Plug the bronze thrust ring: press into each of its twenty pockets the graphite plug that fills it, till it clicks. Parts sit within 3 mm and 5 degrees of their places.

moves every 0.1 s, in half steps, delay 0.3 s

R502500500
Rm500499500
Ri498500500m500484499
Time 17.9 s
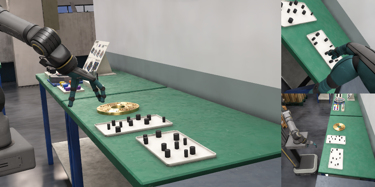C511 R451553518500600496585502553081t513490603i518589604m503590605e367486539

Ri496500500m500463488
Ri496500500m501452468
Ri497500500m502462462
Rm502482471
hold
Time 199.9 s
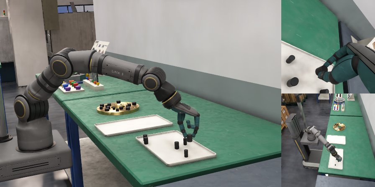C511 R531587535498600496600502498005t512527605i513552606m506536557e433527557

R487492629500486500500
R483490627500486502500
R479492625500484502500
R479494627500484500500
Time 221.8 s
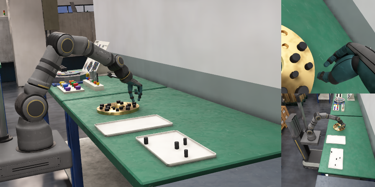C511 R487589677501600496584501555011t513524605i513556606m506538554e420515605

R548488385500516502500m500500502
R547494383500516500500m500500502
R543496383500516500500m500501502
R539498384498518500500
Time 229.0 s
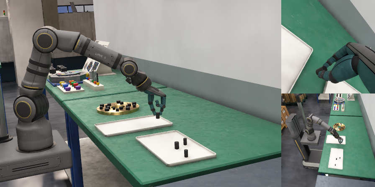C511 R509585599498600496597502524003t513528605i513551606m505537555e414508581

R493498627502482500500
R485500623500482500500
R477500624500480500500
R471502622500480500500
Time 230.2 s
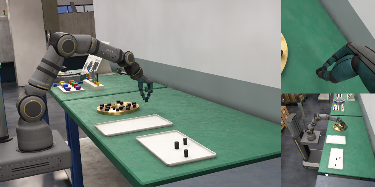C511 R497584669500600496582502557003t513528605i513551606m505537555e423515601

R445504595502484500500e506524540
R453504585500484500500
R460504572500486500500
R467506556500490500500
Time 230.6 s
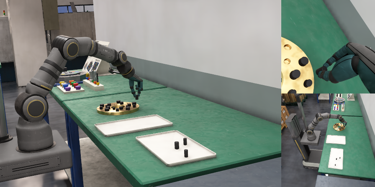C511 R486585690501600496575502566003t513528605i513551606m505537555e423519610

R474508540502492500500
R485510523
R492512508
R500514498
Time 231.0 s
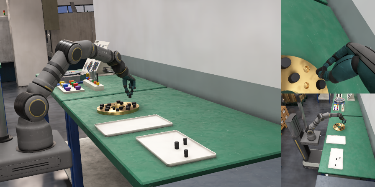C511 R477586704501600495568503573003t513528605i513551606m505537555e425524617

R502510496
R502506498
R500504498
hold
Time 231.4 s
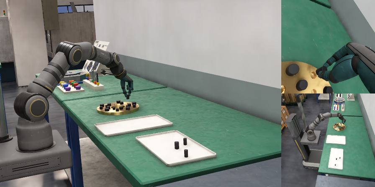C511 R475589708501600496567502574003t513528605i513551606m505537555e425525619

hold
hold
hold
hold
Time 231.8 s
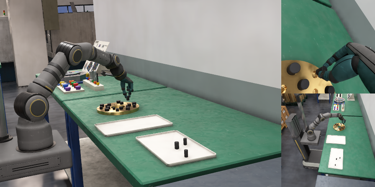C511 R475590707501600496567502574003t513528605i513551606m505537555e425526619

R502498498
hold
Rt502508498
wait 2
R502508496502500500500
R502518494504500498500
R502520494504500498500
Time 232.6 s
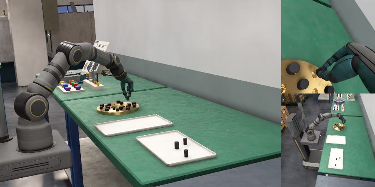C511 R475590707501600496567502574004t514528605i513551606m505537555e425526619

R502516496
R502512498
R502510498
R500510498
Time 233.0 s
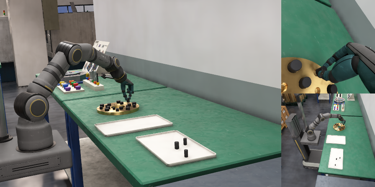C511 R475593707502600498567500574004t514528605i513551606m505537555e424525619

R502512498
hold
hold
Rt499508498i501491497
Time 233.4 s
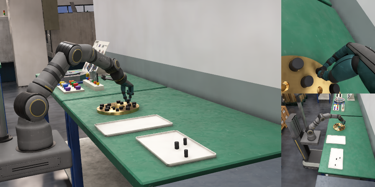C511 R475595707502600498567500574004t514528605i513550606m505537555e425525619

hold
hold
R500504498t500510497i502490497m500500499
R500508496t500511497
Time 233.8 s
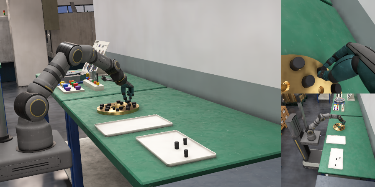C511 R476596707502600498567500574004t514527605i513550606m505537555e425526619

R500510496m500500498
R500510496i501490496
hold
hold
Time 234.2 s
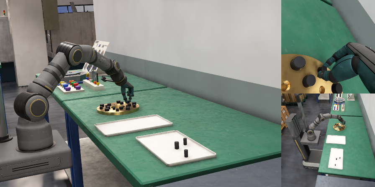C511 R475597707502600499567499574004t514528605i514550606m505537554e425526619

R502502498
R502496498
hold
R502496498
hold
